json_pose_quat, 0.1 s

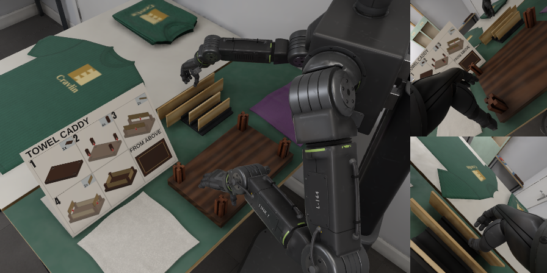R 589 -212 120, -6 2 -100, 98 -17 -6, 26, tips 13 20 104, 18 58 105, 3 59 105, -11 59 102, -23 61 92. L 271 185 135, 1 -2 -100, -95 31 -2, 81, tips 13 10 103, 17 -88 105, 3 -89 105, -11 -90 102, -23 -88 86. Base. Camera 7 800 1106, 31 -60 -74, -89 -46 0
{"right": {"position": [0.589, -0.212, 0.120], "rotation": [0.025, -0.764, -0.645, 0.016], "gripper": 0.026, "thumb": [0.013, 0.020, 0.104], "index": [0.018, 0.058, 0.105], "middle": [0.003, 0.059, 0.105], "ring": [-0.011, 0.059, 0.102], "little": [-0.023, 0.061, 0.092]}, "left": {"position": [0.271, 0.185, 0.135], "rotation": [0.000, 0.588, -0.809, 0.010], "gripper": 0.081, "thumb": [0.013, 0.010, 0.103], "index": [0.017, -0.088, 0.105], "middle": [0.003, -0.089, 0.105], "ring": [-0.011, -0.090, 0.102], "little": [-0.023, -0.088, 0.086]}, "base": [0.000, 0.000, 0.000]}

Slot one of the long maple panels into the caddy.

{"right": {"position": [0.609, -0.216, 0.098], "rotation": [0.020, -0.763, -0.647, 0.014], "thumb": [0.012, 0.020, 0.105], "little": [-0.023, 0.062, 0.092]}, "left": {"position": [0.270, 0.185, 0.136], "thumb": [0.013, 0.010, 0.104], "index": [0.018, -0.089, 0.104], "middle": [0.004, -0.090, 0.105]}}
